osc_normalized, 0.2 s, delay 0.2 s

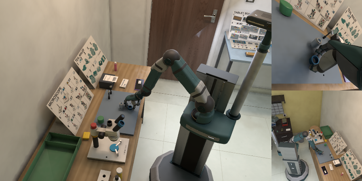R 61 -512 37, 0 0 -100, -3 -100 0, 37, tips 15 20 124, 24 72 125, 6 72 125. Base. Camera 1155 125 1321, -66 -36 -66, -51 86 4

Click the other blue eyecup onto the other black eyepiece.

[0.000, 0.000, 0.000, 0.000, 0.000, 0.000, 0.70, 0.000, 0.007, 0.000, 0.000, -0.010, 0.000, 0.000, -0.010, 0.000, 0.000, 0.000, 0.000]
